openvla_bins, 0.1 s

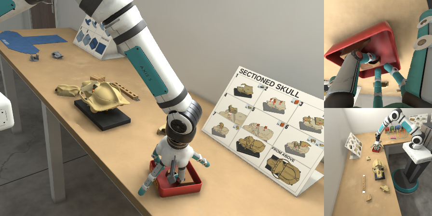R 23 190 829, -12 68 72, -46 -69 56, 32, tips 0 -24 146, 113 -37 128, 14 19 146, -14 19 146, -112 -36 129. Base. Camera 1461, 11 -88 -46

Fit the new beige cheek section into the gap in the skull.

129 123 126 128 128 128 52 128 128 128 128 128 128 128 128 128 128 128 128 128 128 128 128 128 128
